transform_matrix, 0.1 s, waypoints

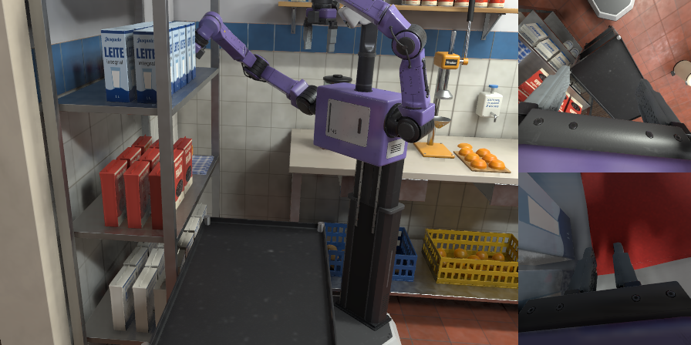R 524 -538 1376, 47 -40 -79, -65 -76 0, 27. L 293 -18 1492, 0 0 -100, 0 100 0, 94. Camera 1513 1101 1651, -61 -71 -35, -76 65 3
right matrix: 0.595 -0.654 0.467 0.524 -0.514 -0.756 -0.405 -0.538 0.618 0.001 -0.786 1.376; gripper: 0.027
left matrix: -1.000 -0.001 0.000 0.293 -0.001 1.000 0.000 -0.018 0.000 0.000 -1.000 1.492; gripper: 0.094

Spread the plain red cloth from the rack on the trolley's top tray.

right matrix: 0.596 -0.653 0.468 0.524 -0.513 -0.758 -0.404 -0.538 0.618 0.000 -0.786 1.366
left matrix: -1.000 -0.001 0.001 0.293 -0.001 1.000 -0.001 -0.017 -0.001 -0.001 -1.000 1.492
